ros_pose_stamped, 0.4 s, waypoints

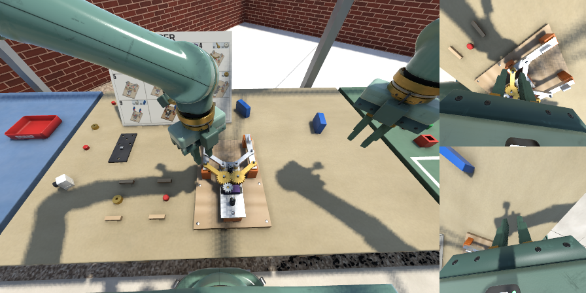R 423 -341 151, 0 0 -100, -76 -65 0, 19. L 415 35 105, 0 -1 -100, 65 -76 1, 25. Base. Camera 182 -2 432, 62 -1 -78, -2 -100 0
right_pose: {position: {x: 0.4229, y: -0.3407, z: 0.1512}, orientation: {x: -0.908, y: 0.419, z: 0.000, w: 0.001}}
right_gripper: {position: 0.0189}
left_pose: {position: {x: 0.4152, y: 0.0350, z: 0.1049}, orientation: {x: 0.938, y: 0.346, z: 0.001, w: 0.004}}
left_gripper: {position: 0.0249}
base: {forward: 0.0000, left: 0.0000, turn_left: 0.000}

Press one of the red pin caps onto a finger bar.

right_pose: {position: {x: 0.4232, y: -0.3403, z: 0.1510}, orientation: {x: -0.908, y: 0.419, z: 0.000, w: 0.001}}
left_pose: {position: {x: 0.3756, y: 0.0965, z: 0.1036}, orientation: {x: 0.989, y: 0.147, z: -0.001, w: 0.001}}
left_gripper: {position: 0.0319}
base: {forward: 0.0000, left: 0.0001, turn_left: 0.000}
